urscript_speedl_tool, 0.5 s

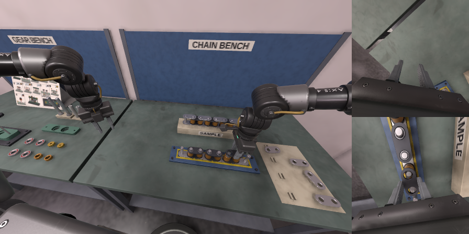R 272 475 299, 0 100 -1, 13 1 99, 36. L -318 390 370, 0 100 0, 86 0 52, 39. Base. Camera 562, 0 66 75, 100 0 0

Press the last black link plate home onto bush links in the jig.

speedl(in_tool([0.001, 0.001, 0.017, -0.02, 0.00, 0.00]), a=5) # right
rq_move(255) # right
speedl(in_tool([0.000, 0.000, 0.000, 0.00, 0.00, 0.00]), a=5) # left
rq_move(164) # left
set_base([0.000, 0.000, 0.000])
